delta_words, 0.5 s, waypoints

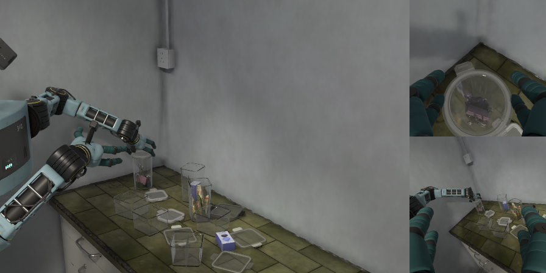R -290 432 1281, 13 13 98, 92 36 -17, 112, tips 19 -66 131, 19 66 131, -19 66 131, -19 -66 131. L -277 720 2075, 17 64 75, 97 0 -23, 86, tips 18 51 131, 19 -51 131, -19 -54 131, -19 53 131. Camera 896, 0 30 95, 100 0 0

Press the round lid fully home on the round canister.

R right 1 away 1 L down 11 near 1 tipaway 0 close 1t500500500i500500500m500540497r500459497
